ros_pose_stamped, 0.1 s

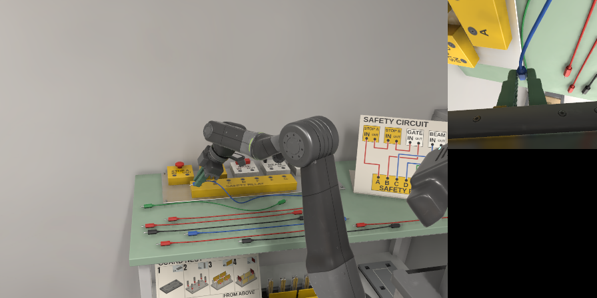R 620 282 943, 27 46 -84, -95 1 -30, 13. Base. Camera -498 411 1575, 89 -17 -41, -18 -98 2
pose: {position: {x: 0.6201, y: 0.2816, z: 0.9430}, orientation: {x: -0.700, y: 0.657, z: 0.063, w: 0.272}}
gripper: {position: 0.0126}
base: {forward: 0.0000, left: 0.0000, turn_left: 0.000}

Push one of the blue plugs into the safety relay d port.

pose: {position: {x: 0.6264, y: 0.2704, z: 0.9560}, orientation: {x: -0.748, y: 0.613, z: 0.020, w: 0.253}}
gripper: {position: 0.0002}
base: {forward: 0.0002, left: -0.0002, turn_left: 0.001}
